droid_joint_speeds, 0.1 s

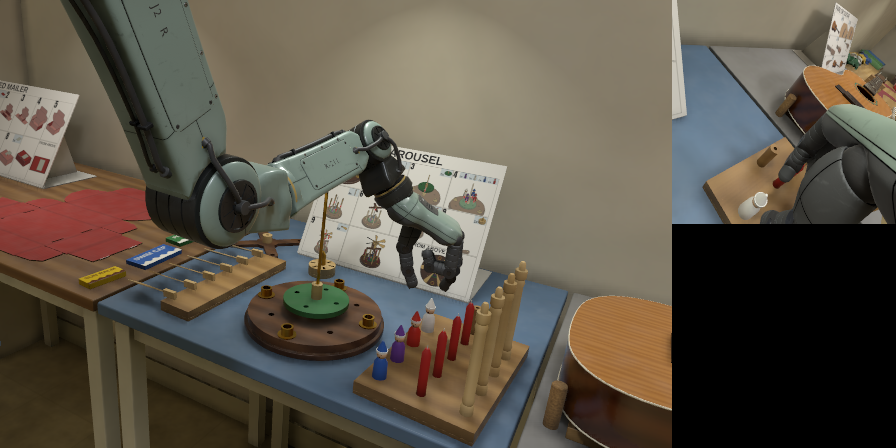R joints 4 17 81 -35 -79 66, 648 -150 121, 4 -3 -100, 36 -93 4, 20, tips 19 29 149, 20 84 150, 8 52 90, -14 48 80. Torso joints 780. Base. Camera -221 -413 527, 84 43 -34, 48 -87 7

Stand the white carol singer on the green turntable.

[0.01, 0.02, -0.22, -0.02, 0.17, 0.11, 0.82, 0.000, 0.000, 0.000, 0.000, 0.000, 0.000, 0.000, 0.000, 0.000, 0.000, 0.000, 0.000, 0.000, 0.000, 0.000, 0.00]
